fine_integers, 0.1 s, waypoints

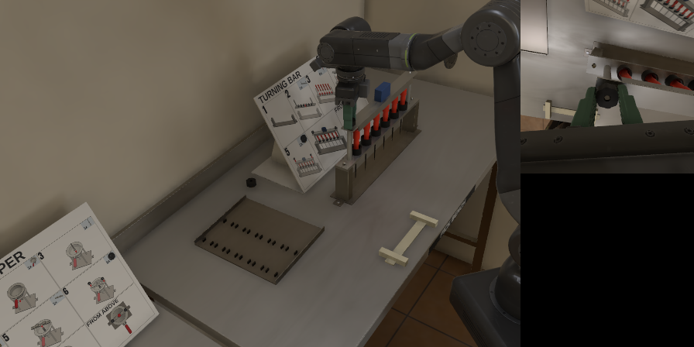R 511 259 232, 0 0 -100, 84 -55 0, 27. Base. Camera -615 655 962, 80 -11 -59, -20 -98 -9
51053,25903,23239,27618,14972,-12,2676,0,0,0

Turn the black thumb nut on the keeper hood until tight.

51021,25883,23271,28183,13874,-34,1697,-4,-13,-1
